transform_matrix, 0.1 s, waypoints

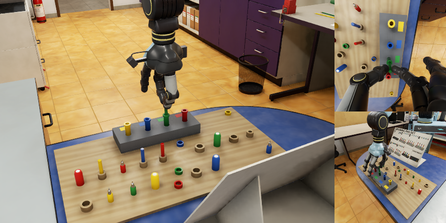R 686 -344 133, 5 -6 -100, 79 -61 7, 4, tips 0 -15 176, 30 95 176, 0 12 178, -30 95 176. Camera 254 378 566, 44 -75 -49, -87 -49 -3
matrix: 0.616 0.787 0.048 0.686 0.788 -0.613 -0.058 -0.344 -0.016 0.073 -0.997 0.133; gripper: 0.004; thumb: 0.000 -0.015 0.176; index: 0.030 0.095 0.176; middle: 0.000 0.012 0.178; ring: -0.030 0.095 0.176

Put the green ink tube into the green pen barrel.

matrix: 0.615 0.787 0.048 0.685 0.788 -0.613 -0.057 -0.344 -0.016 0.073 -0.997 0.124; gripper: 0.000; thumb: 0.000 -0.008 0.173; middle: 0.000 0.002 0.173
